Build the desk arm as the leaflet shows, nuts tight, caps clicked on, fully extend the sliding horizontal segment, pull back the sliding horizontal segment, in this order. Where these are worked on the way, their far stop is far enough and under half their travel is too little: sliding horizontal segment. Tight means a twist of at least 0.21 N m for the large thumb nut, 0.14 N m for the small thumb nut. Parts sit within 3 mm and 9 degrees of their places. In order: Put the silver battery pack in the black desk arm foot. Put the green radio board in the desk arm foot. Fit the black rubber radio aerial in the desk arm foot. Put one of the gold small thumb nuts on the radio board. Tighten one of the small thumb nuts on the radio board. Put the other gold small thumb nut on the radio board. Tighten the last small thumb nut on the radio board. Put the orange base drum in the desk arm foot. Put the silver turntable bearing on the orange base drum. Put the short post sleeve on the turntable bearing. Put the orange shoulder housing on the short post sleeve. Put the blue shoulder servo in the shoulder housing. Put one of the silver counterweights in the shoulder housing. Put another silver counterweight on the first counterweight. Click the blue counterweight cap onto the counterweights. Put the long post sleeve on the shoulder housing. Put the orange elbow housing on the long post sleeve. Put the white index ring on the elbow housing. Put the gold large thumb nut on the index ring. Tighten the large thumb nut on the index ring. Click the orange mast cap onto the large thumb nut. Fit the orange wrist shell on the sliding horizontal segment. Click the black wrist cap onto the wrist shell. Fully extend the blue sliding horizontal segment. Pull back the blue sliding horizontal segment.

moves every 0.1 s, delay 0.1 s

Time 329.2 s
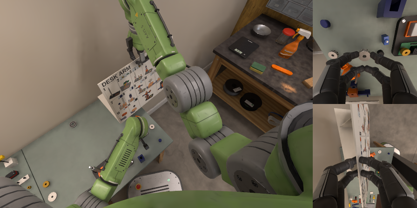C560 R483620371499600498567499426000t518481643i518493639m482494640r482482643e519581306 L476705314489598514417498444023t518518646i518479646m482494641r482506641e449644237

L515510498498500497500
hold
hold
hold
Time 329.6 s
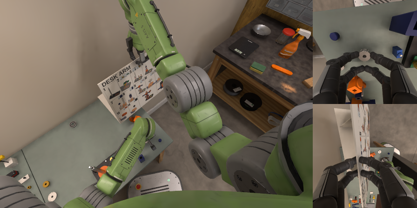C560 R483620371499600498567499426000t518481643i518493639m482494640r482482643e519581306 L481709314491599511417499444023t518518646i518479646m482494641r482506641e449645239

hold
hold
hold
L500500500
hold
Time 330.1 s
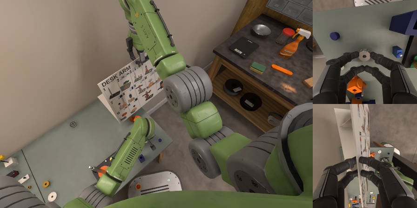C560 R483620372499600498567499426000t518481643i518493639m482494640r482482643e519581306 L481709314491599512417499444023t518518646i518479646m482494641r482506641e449645239

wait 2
L500500499
L501502498501500501500
L501503498502500502500
L501504499502500502500
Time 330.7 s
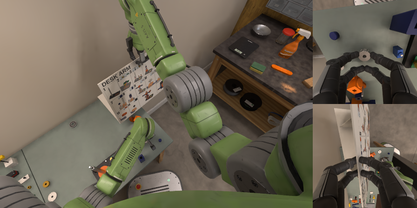C560 R483620371499600498567499426000t518481643i518493639m482494640r482482643e519581306 L481710314491599512417499444023t518518646i518479646m482494641r482506641e449645238

L500504499501500502500
L500505499
L500505498
L501504499
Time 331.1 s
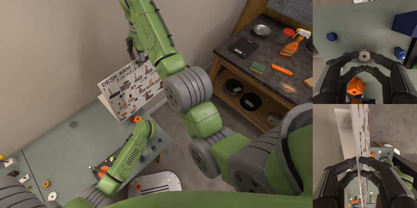C560 R483620372499600498567499426000t518481643i518493639m482494640r482482643e519581306 L481712314488598513417498444023t518518646i518479646m482494641r482506641e449645239

L501502499
L500501499
hold
hold
